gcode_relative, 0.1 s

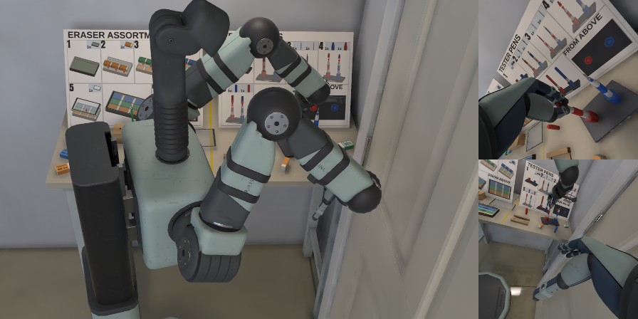R 373 -76 229, -34 24 -91, 65 76 -4, 81, tips 13 -10 103, 18 89 104, 3 89 105, -11 90 102. L 493 365 130, -3 10 -99, 1 -100 -10, 2, tips 13 -31 105, 20 -45 106, 5 -46 105, -8 -36 49. Base. Camera -111 -895 1158, 25 71 -66, 96 -29 4

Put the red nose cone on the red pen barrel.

T2 G91 G1 X0.0 Y0.0 Z0.0 A0.1 B-0.1 C-11.0 S0.0
